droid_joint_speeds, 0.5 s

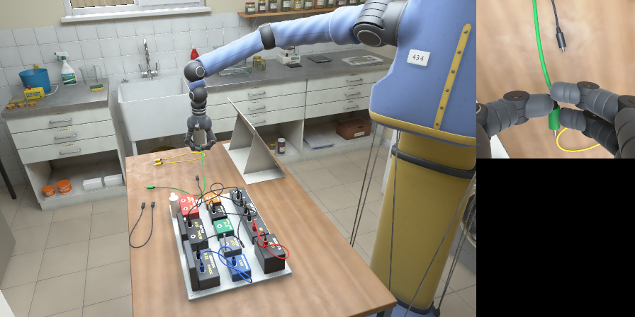R joints -45 75 34 97 -76 -13 137, 446 -820 120, 6 -2 -100, 64 -77 5, 0, tips 0 -14 158, 15 3 160, -15 13 161. Torso joints 947. Base. Camera 1306 314 871, -60 -62 -50, -70 71 -3

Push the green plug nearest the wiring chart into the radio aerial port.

[0.15, 0.23, 0.00, 0.05, 0.01, 0.08, 0.35, 1.00, 0.000, -0.008, 0.005, 0.000, 0.006, 0.005, 0.000, 0.006, 0.003, 0.000, 0.000, 0.000, 0.000]
